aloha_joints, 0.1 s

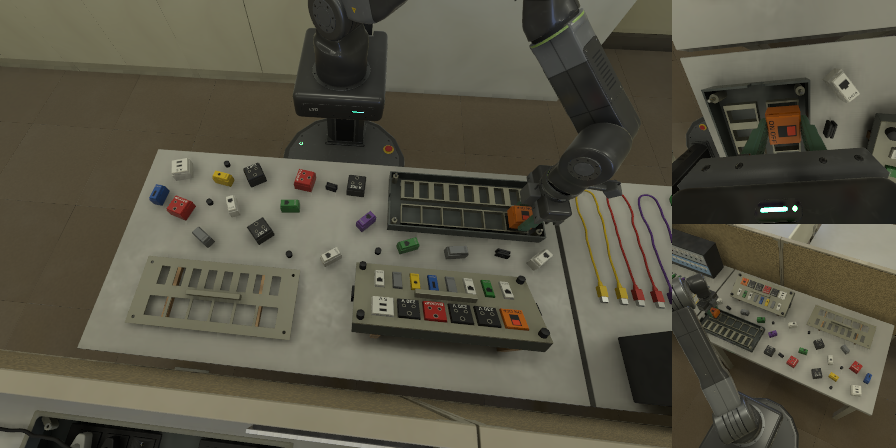R joints -53 58 64 0 58 -37, 486 454 771, 0 0 -100, 100 -1 0, 44. Torso joints 380. Base. Camera 843 76 1430, -41 -6 -91, -10 99 -2
[-0.921, 1.015, 1.116, 0.000, 1.009, -0.644, 0.40, 0.380, 0.000, 0.000, 0.000]

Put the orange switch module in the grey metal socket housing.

[-0.922, 1.023, 1.116, 0.000, 1.000, -0.643, 0.29, 0.380, 0.000, 0.000, 0.000]
